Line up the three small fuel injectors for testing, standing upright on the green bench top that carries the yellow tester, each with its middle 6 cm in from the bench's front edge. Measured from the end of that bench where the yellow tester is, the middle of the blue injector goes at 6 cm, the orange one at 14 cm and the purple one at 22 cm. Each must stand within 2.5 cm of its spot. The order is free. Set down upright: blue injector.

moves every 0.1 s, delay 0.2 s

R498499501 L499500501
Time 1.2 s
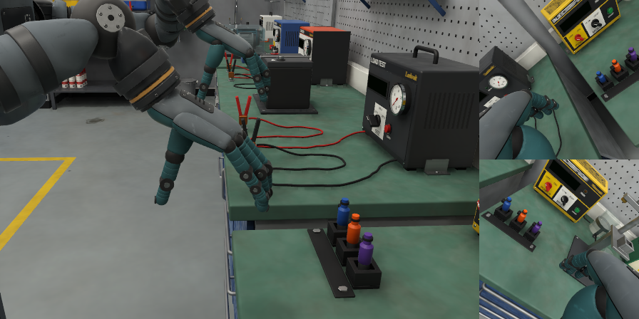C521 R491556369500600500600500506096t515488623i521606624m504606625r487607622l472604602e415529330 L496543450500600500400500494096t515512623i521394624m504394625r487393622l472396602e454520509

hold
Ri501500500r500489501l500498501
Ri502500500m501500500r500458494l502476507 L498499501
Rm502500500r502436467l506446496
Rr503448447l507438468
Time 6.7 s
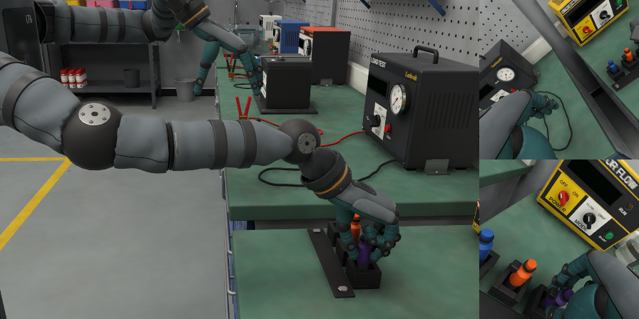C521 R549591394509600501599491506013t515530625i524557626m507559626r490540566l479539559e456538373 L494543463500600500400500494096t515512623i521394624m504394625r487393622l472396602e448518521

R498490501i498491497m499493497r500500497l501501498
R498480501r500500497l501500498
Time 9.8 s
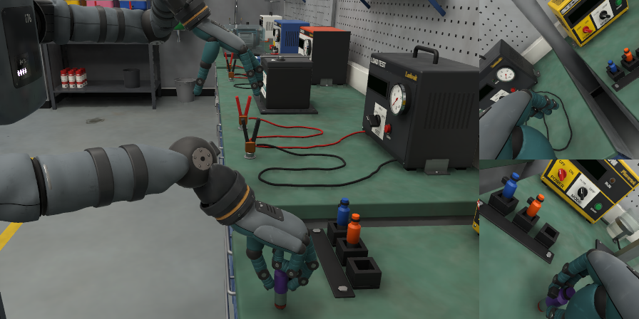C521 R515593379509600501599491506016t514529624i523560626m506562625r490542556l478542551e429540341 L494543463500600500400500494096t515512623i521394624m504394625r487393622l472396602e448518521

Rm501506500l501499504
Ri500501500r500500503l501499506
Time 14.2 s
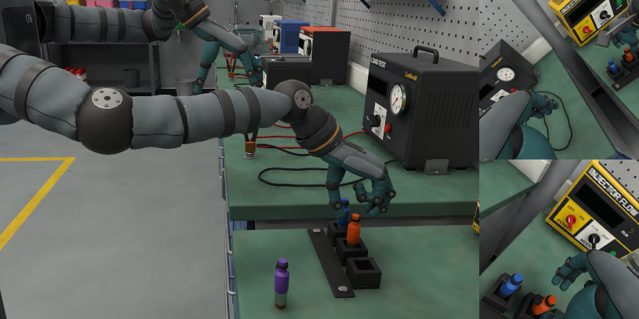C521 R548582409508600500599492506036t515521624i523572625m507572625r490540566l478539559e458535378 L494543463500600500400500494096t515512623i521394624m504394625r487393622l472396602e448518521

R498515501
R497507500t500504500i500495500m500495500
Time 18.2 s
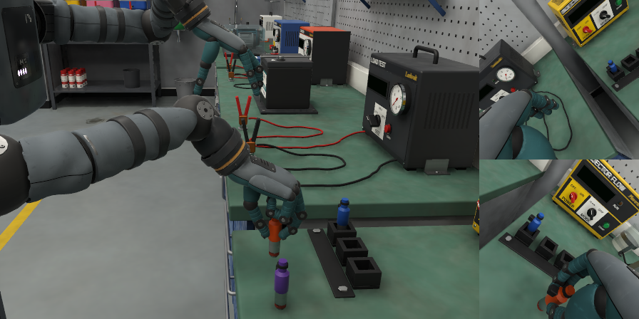C521 R514585399509600501599491506010t515533624i524559625m506559625r490542556l478542551e438540348 L494543463500600500400500494096t515512623i521394624m504394625r487393622l472396602e448518521

R498512501
R499508501t501509497i499494498m500496498r500501500
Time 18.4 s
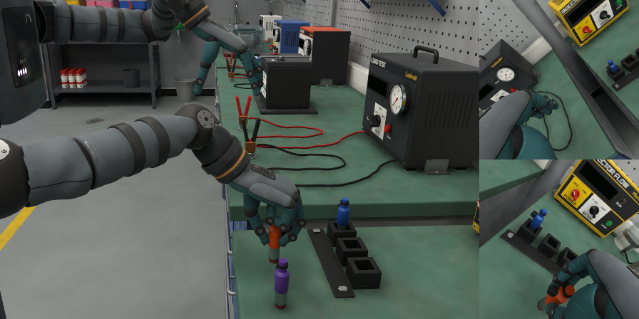C521 R514589399509600501599491506010t515533624i524559625m506559625r490542556l478542551e437542348 L494543463500600500400500494096t515512623i521394624m504394625r487393622l472396602e448518521

Rt500503499i500498499m500498499r500501500
Rt500499500i500501500m500501500r500499500
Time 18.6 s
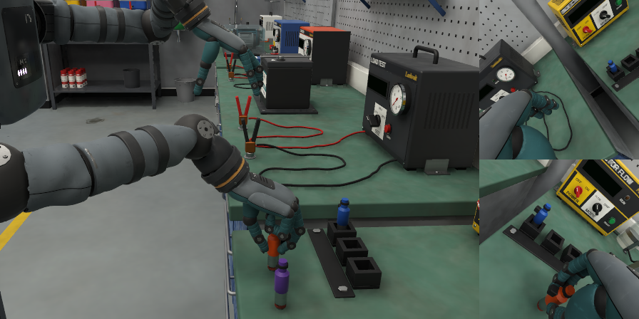C521 R514592399509600501599491506010t515533624i524559625m506559625r490542556l478542551e437543348 L494543463500600500400500494096t515512623i521394624m504394625r487393622l472396602e448518521

R499499500t500499500i500502500m500502500r500499500
Rt500499500i500502500m500502500
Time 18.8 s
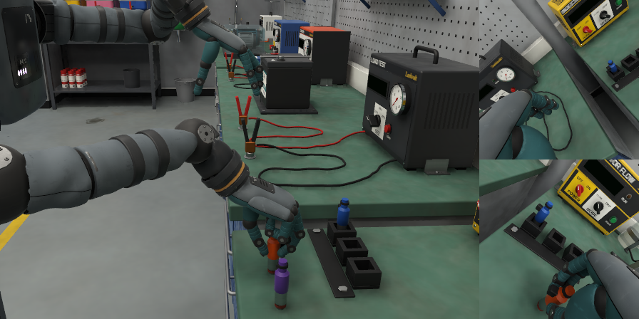C521 R514593399509600501599491506011t515533624i524559625m506559625r490543556l478542551e437543349 L494543463500600500400500494096t515512623i521394624m504394625r487393622l472396602e448518521

Rt500498500i500502500m500503500
Rt500494500i500507500m500507500r500500501l500499501
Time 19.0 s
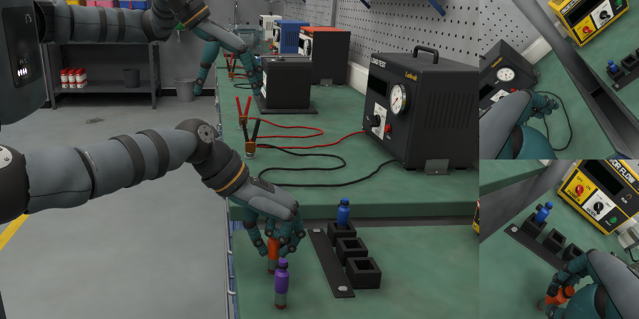C521 R514593399509600501599491506014t515532624i524560625m506560625r490542556l478542551e437543349 L494543463500600500400500494096t515512623i521394624m504394625r487393622l472396602e448518521

Rt500491500i500510500m500511500r500498503
Rr500499506l501498505
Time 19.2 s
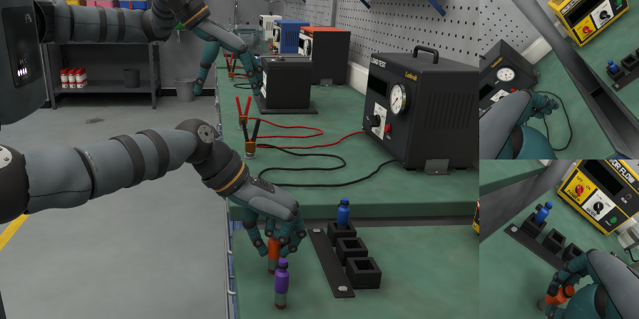C521 R514593399509600501599491506016t515531624i524562625m506561625r490542556l478542551e437543349 L494543463500600500400500494096t515512623i521394624m504394625r487393622l472396602e448518521

Rr500499504l501499503
Rl501498504
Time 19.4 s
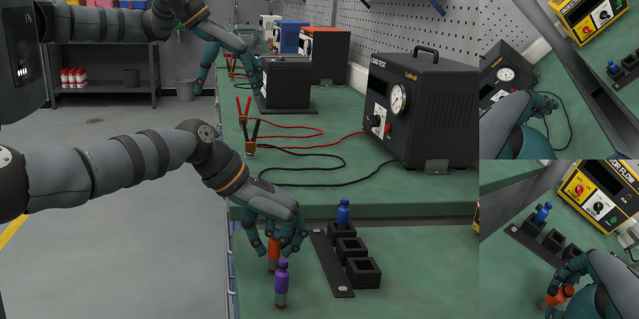C521 R514593399509600501599491506026t515526624i524567625m506567625r490541557l478541552e437543349 L494543463500600500400500494096t515512623i521394624m504394625r487393622l472396602e448518521

Rr500501504l501498503
Rl501499503
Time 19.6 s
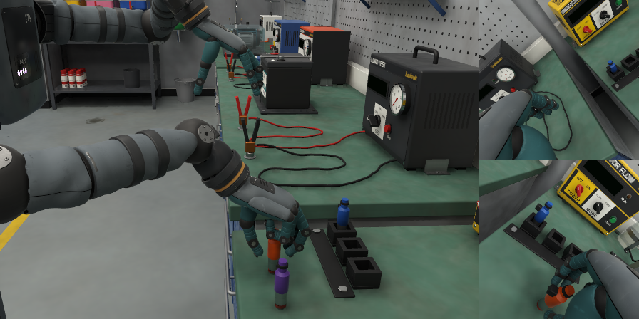C521 R514593399509600501599491506033t515523624i524571625m506572625r490540560l478540554e437543349 L494543463500600500400500494096t515512623i521394624m504394625r487393622l472396602e448518521

hold
Rr500500502
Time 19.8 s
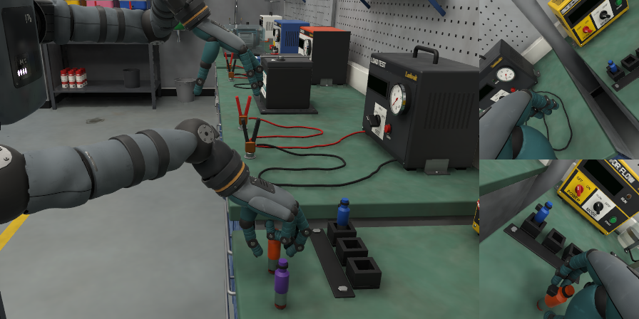C521 R514593399509600501599491506035t515522624i524572625m506572625r490540562l479539556e437543349 L494543463500600500400500494096t515512623i521394624m504394625r487393622l472396602e448518521

Rl500500501
Rr500499501
